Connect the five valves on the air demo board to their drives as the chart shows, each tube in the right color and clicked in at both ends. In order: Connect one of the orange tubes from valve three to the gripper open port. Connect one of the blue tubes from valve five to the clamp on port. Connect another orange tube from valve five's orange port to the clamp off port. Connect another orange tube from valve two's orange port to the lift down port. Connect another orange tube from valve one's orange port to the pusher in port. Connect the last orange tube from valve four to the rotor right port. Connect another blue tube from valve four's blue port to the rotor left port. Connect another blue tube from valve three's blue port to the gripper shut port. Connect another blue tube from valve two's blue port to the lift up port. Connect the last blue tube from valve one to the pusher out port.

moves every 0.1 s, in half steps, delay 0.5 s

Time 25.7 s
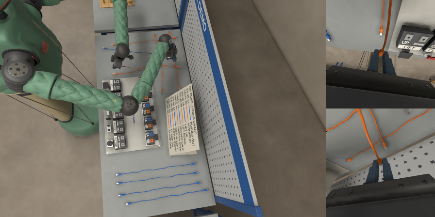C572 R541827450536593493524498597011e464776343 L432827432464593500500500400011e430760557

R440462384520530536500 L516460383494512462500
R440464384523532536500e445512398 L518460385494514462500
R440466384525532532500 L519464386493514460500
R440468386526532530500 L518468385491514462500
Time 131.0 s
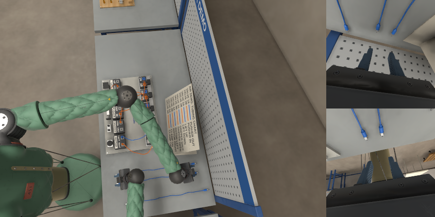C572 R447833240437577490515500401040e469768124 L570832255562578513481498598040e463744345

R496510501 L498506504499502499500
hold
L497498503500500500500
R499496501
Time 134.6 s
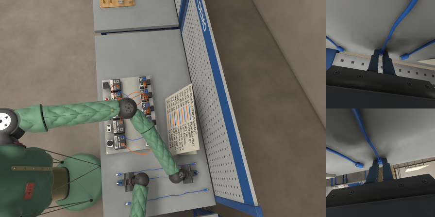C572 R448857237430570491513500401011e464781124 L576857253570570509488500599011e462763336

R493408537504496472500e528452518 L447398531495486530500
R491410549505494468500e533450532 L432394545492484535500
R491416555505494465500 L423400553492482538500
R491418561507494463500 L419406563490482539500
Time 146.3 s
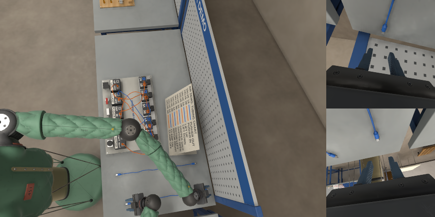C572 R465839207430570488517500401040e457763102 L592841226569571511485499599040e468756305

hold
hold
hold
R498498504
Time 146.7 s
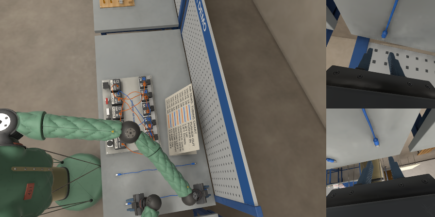C572 R465843206429569488517499401040e457765103 L592845226570570511485499599040e468760302

R498498507
hold
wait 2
R496508501500500500481 L496504501500500500481
R494520500501502499500e503508509 L493516501
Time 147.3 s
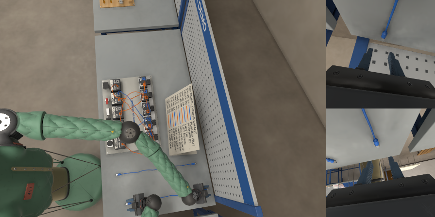C572 R465844206429570488517499401040e457766103 L592845226570570511485499599040e467760302

R493536501 L493530501
R496544501500502497500 L494536503
R494546503 L494536503
R497536500 L494532503497500500500
R497526500501500499500 L496520501
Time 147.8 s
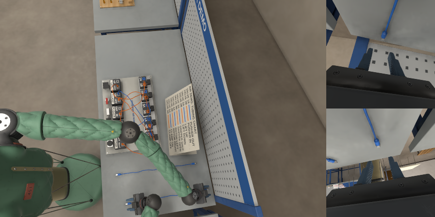C572 R465844207429570488517499401040e457766103 L592846226570570511485499599040e467760302

R497516500 L496510501
R497506503 L496502501
hold
hold
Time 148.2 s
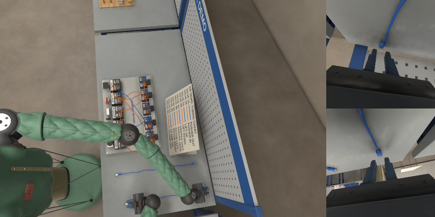C572 R465853207430570489515500401021e457769104 L592853226570570511485499599021e466765300

R499496501500500500479 L496496501500500500479
hold
hold
R497498500
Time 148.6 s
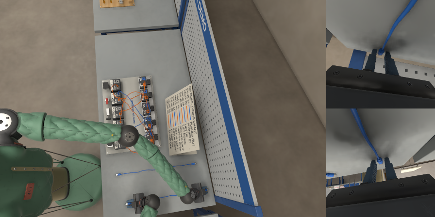C572 R464857207430571489515500401021e456771105 L592857226570570511485500599021e465767299

hold
hold
hold
R497486503 L496486501
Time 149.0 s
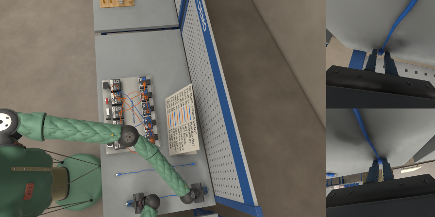C572 R465857207430571489515500401011e456771105 L592857226570570511485500599012e465767299

R497472503499500499500 L496472501
R498450510500500494500 L494450505498500504500
R498432518502500490500e511470500 L488432514498498510500e511468503
R499416540502500484500e520464509 L481418529498494516500
R501406562503500480500e528464521 L469416540495492521500
R502404581505500476500e536466535 L463416554495492527500
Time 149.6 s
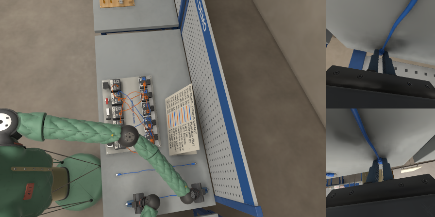C572 R464857207430571489515500401011e456771105 L592857226570570511485500599011e465767299

R502406589504500475500 L457422560493492528500
R503406593504500472500 L454422562493490528500
R501410592505500473500 L454426562493490528500
R500410593505500473500 L454424562492490529500
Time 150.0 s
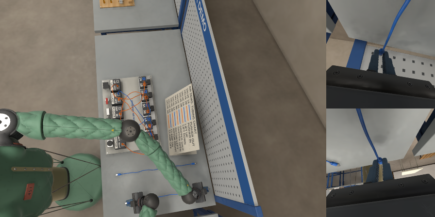C572 R465844210435575490515500401011e457765103 L590845228566574511483500599011e468758306

R500412593505500473500 L453428561492490529500
R501410598505502473500e546454578 L453426564491490528500e493472542
R503408599507502472500 L453424566491490528500
R501410598504500472500 L453426566491490528500
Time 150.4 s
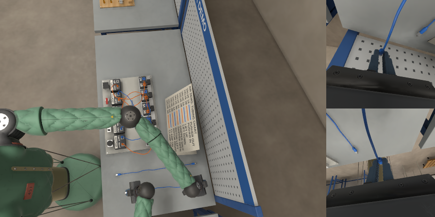C572 R466826227450586492515500401011e465757111 L582830239551585512478500597011e468748322

R500412596504500472500 L451426565491492528500
R501416592505500473500 L453432561491492528500
R502422584505500476500 L457436557491492525500
R502432575503500480500e522452576 L462442550492492521500
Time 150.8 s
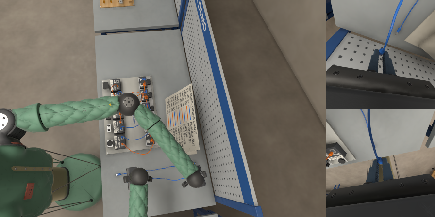C572 R467806249469595495515500401011e476745128 L573813253531595509470500596011e466738339

R500442564503500483500e518458566 L465450544494494517500e491486522
R500452552503500486500 L471458539495496513500e492490515
R499462542e510486543 L475464532497498508500
R499474528502500496500 L481476523498498504500
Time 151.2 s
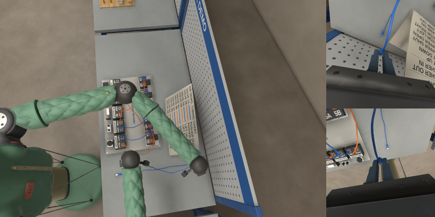C572 R468788268488599498515500401011e484735146 L564799266512599504465500594011e462734350

R497488517 L485490514
L494490505
L497492500
R497498497
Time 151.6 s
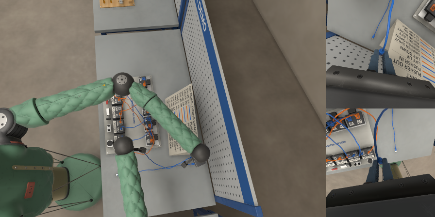C572 R469779279498600500515500401011e486727155 L558791274503600501461500592011e460731356

hold
hold
hold
R497496497
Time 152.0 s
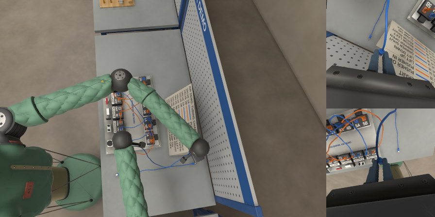C572 R469775284500600500515500401011e487725160 L556788278501600500461500592011e458730360

R496496496
hold
R497498497
hold
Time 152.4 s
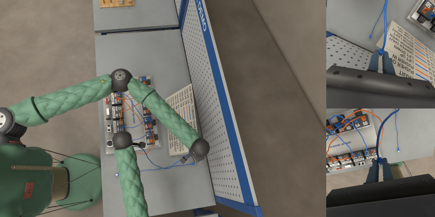C572 R469775284500600500515500401011e487725160 L556788278501600500461500592011e458730360

hold
hold
B500502505
B502510518
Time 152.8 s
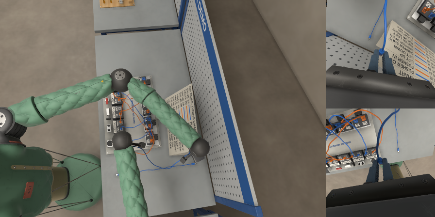C572 R469775284500600500515500401011e487725160 L556788278501600500461500592011e458730360

B503520536
B504528550
B505534561
B505536563
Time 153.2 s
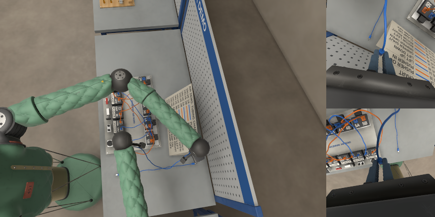C572 R469775283500600500515500401011e487725160 L556788278501600500461500592011e458730360

B505532557
B504524543
B502514525
hold
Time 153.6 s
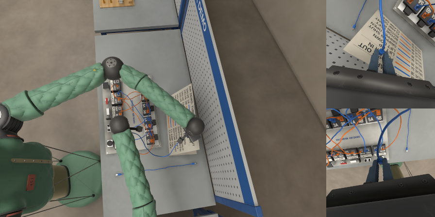C572 R463775307499600501526501403011e493725182 L550788311501600501451500587011e446730379

hold
hold
hold
hold
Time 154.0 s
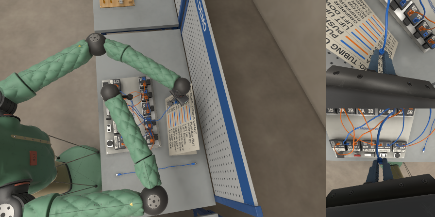C572 R451776340500600499539499408011e500725219 L537788357501600499439501579011e423729408

hold
L498502507
hold
hold
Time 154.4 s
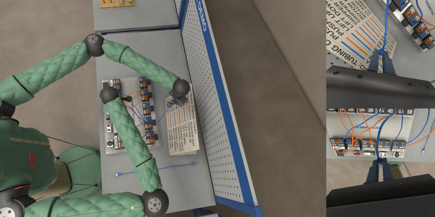C572 R451774336500600501540501408011e500725221 L537787353501600502439499579011e421729410

hold
L496496496
hold
R498500504
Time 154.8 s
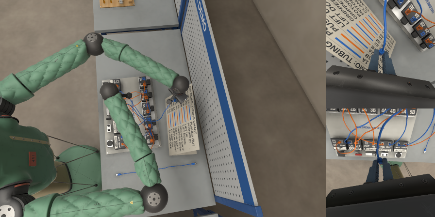C572 R451776340500600500540500408011e500725224 L536788357501600500438500579011e420730410

hold
hold
hold
hold
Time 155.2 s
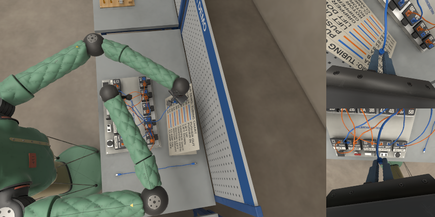C572 R451775338500600500540500408011e500725223 L536788355501600501438500579011e421730410

hold
hold
Le513488485
Re501510501 Le515466483
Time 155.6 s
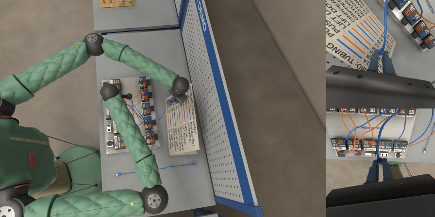C572 R451775339500600500540500408011e500725224 L536788356501600500438500579011e421730410

Le513452482
Le516458479
Le513462479
R497494503 L496492501e516464479
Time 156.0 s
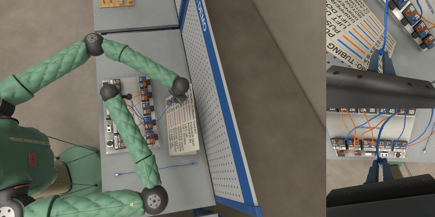C572 R451775339500600500540500408011e500725224 L536788356501600500438500579011e421730410

R493498513 L491496508e506484489
R485498531501500499500 L483498516499500501500e500506500
R477500552502500496500 L472498529497498503500
R469502575505500490500 L461498543493496507500
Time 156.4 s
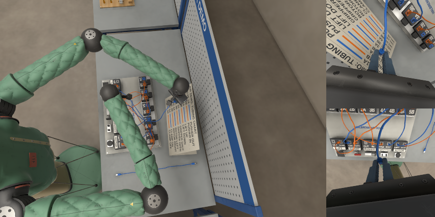C572 R451775339500600500540500408011e500726224 L536788356501600500438500579011e421720410

R462512596508500482500e479494603 L447502555487494515500
R454518612511500473500e470484619 L439504563482490522500
R454522617515500466500 L437504565478488526500e481536523
R454530617518500464500 L437510562472488529500e484548521
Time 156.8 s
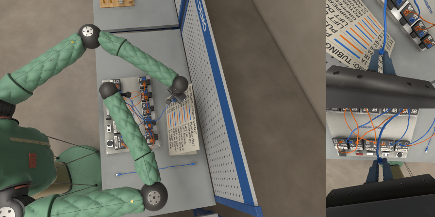C572 R449775343500600501540500408011e499726227 L534788358500600500438500579011e420713410

R457530615520500462500 L442504561471488530500e485538517
R457538612520500462500 L440516559471488530500e488542514
R458540611518500461500 L442518558472488529500e487544512
R460546606517500462500 L443526556472488526500e487550512
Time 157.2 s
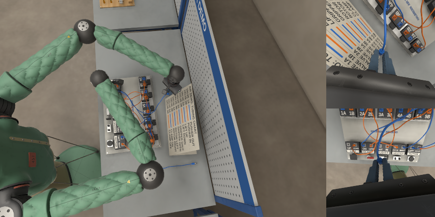C572 R442779363514599505539499408011e495723247 L524789370489599490434500575011e412715419

R460560601517500465500 L445538552471488525500
R466574590517500468500 L452556545474488522500
R475596567514500474500e437554579 L465580533480492519500e507574487
R487608542510500482500e450562555 L475598518485494514500e516576479
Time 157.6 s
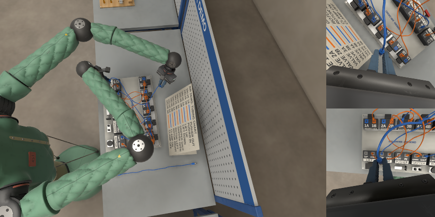C572 R433787391542589517539499408011e481719280 L511792385469589466427500568011e404723427

R499612523506500489500e465570536 L481606507491496508500e521574475
R510606510504498493500e478584518 L479604501496498504500e515572478
R521590505e493600496 L469588496e505558487
R532576502503500497500e500592486 L461572493499500501500e495550494
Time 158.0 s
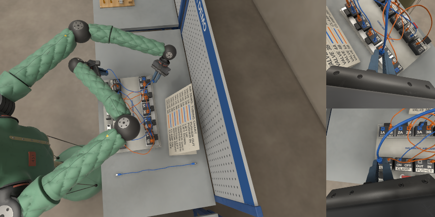C572 R427801408559577524539499408011e470723296 L502802394461577450422501563011e399731431

R537552504 L459548495e489536500
R532534502 L462532492e489528500
R527518502 L469518493e493520498
R518508499 L480508494e502516493
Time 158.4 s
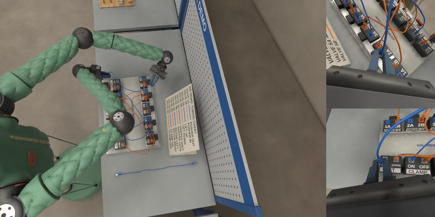C572 R427823414565571527539500408011e462735305 L498823397457571444421500561011e399744429

L490502495
R503498497
hold
hold
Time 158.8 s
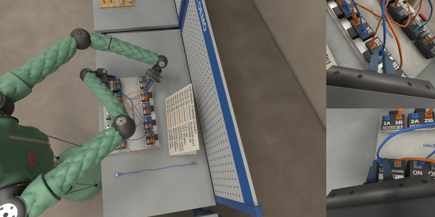C572 R434834415565570527539500408011e463747302 L490834396457571444421500561011e394749432

hold
hold
R497496497 L497496500
L496496501
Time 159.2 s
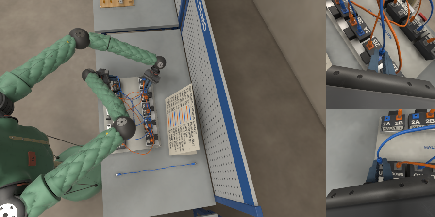C572 R436835415565571528539500408011e464747301 L488835395457571444421500561011e392750433

R499496499
R499496499
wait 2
R499502496 L500502497
R499514496 L502514496
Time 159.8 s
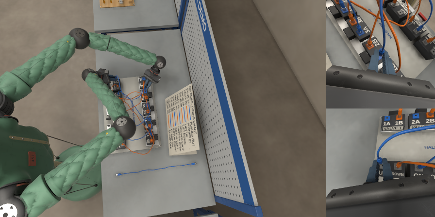C572 R436835415565571528539500408011e464747302 L488835396457571444421500561011e392750433

R499526496 L503524494
R499530496 L502528496
R499526496 L500524497
R497518497 L497518497
R497512497 L497512497
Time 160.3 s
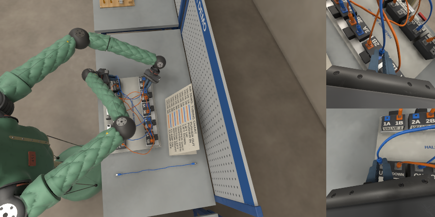C572 R436835415565571528539500408011e463748302 L488835396457571444421500561011e392750433

R499512499 L497512497
R499512499 L497512497
R499510499497500503500 L499514496
R499512499 L499514496
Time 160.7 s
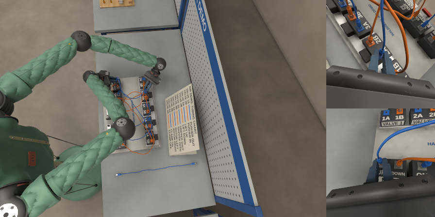C572 R436841415565571528539500408011e462752302 L489841396457570444421500561011e394754431

L499514496
R500514497 L499514496
L499510496
R500510497 L499510496503498497500
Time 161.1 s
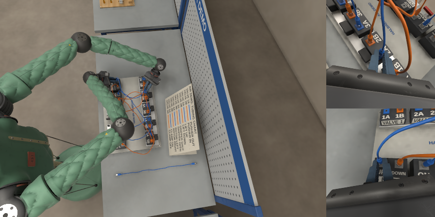C572 R436842415566569528538500408011e462753302 L489842396457570443421500561011e394755430

L497512497
R499512499 L497514497
hold
hold
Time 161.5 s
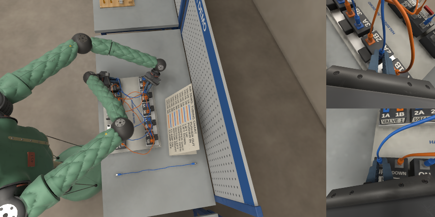C572 R436843415566570527538500408011e461754302 L489843396456570443421500561011e395756430

R500504497e500520494 L499504496
R500496497e505524487 L499496496
L499494496
R500494497499498501513 L499494496503500497513
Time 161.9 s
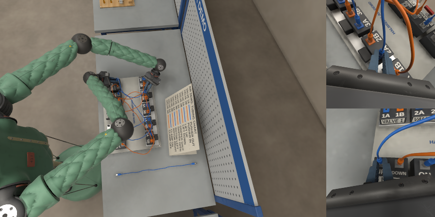C572 R436843415566569527538500408011e461754302 L489843396457570443420500561011e395757430

hold
hold
R499494496503500500500
R496494496 L499494499
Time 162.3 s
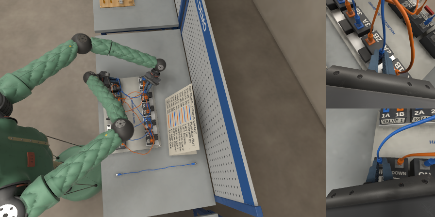C572 R436843415566570527538500408011e462756301 L489843396457570443420500561011e395757430

R489488494 L503486506
R479476489 L508476514
R464458482 L520458527
R448442474e498482507 L531442539
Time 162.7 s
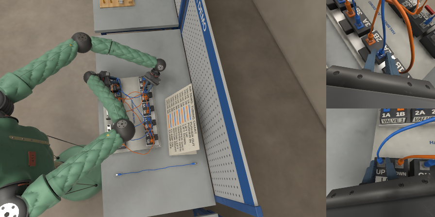C572 R436843415565571527539499408024e462756301 L489843396457571444420500561024e394756431

R436422470498500504500e500472508 L541420549503500497500e548474472
R432408465495502510500e504470504 L544406547510502493500e545458474
R445396462488502525500e519474485 L543392520523504484500e526436492
R463398455482504539500e535486464 L539394480535508473500e511424503
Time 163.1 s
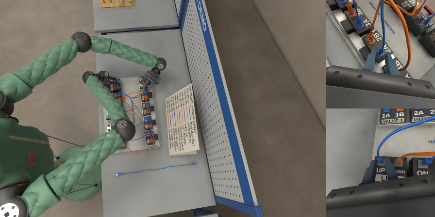C572 R434841414565571528539500408024e463756300 L490841397457571444420500561024e394755431

R483412439480504546500e548500443 L537404437539510469500e507426502
R493436419482504545500e552516432 L538426406538512470500e520440486
R504460405485504539500e552526424 L537450385532512473500e535458476
R509478401486506532516e528520451 L538466379526514475516e545470466
